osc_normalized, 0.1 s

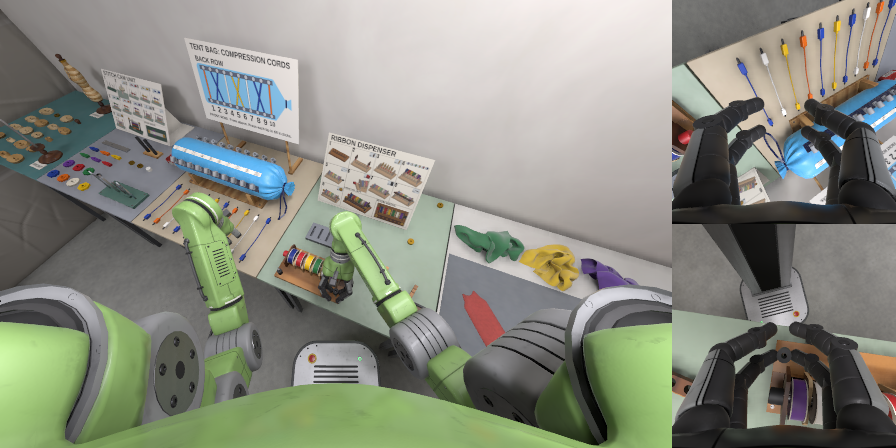R 300 5 99, -46 11 -88, 22 97 0, 12, tips 18 -14 147, 18 14 146, -18 14 146, -18 -15 147. L 486 367 198, 40 25 -88, 58 67 45, 44, tips 18 30 147, 18 -30 147, -18 -30 147, -18 30 147. Base. Head 0 57. Camera 102 1 823, 54 0 -84, 0 -100 0

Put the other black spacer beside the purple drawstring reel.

[0.002, 0.006, 0.001, 0.000, 0.000, 0.000, 0.80, 0.000, 0.000, 0.000, 0.000, 0.000, 0.000, 0.000, 0.000, 0.000, 0.000, 0.008, 0.000, 0.000, 0.000, 0.000, 0.000, 0.000, 0.000, 0.30, 0.000, 0.000, 0.000, 0.000, 0.000, 0.000, 0.000, 0.000, 0.000, 0.000, 0.000, 0.000, 0.000, 0.000, 0.000, 0.000, 0.000]
